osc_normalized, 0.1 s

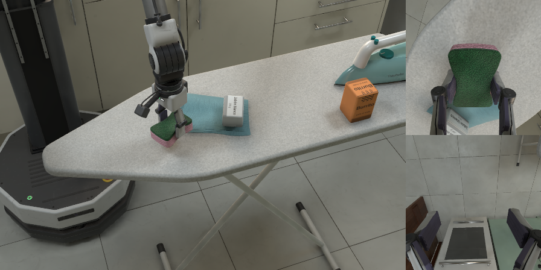R 680 -248 1124, 0 0 -100, 0 100 0, 96. L 644 304 948, 0 0 -100, -88 -47 0, 48. Camera 1566 68 1917, -65 22 -73, 33 94 0

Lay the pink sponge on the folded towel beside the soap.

[0.000, 0.000, 0.000, 0.000, 0.000, 0.000, -1.00, -0.045, 0.045, -0.001, -0.002, -0.002, 0.110, 0.02]
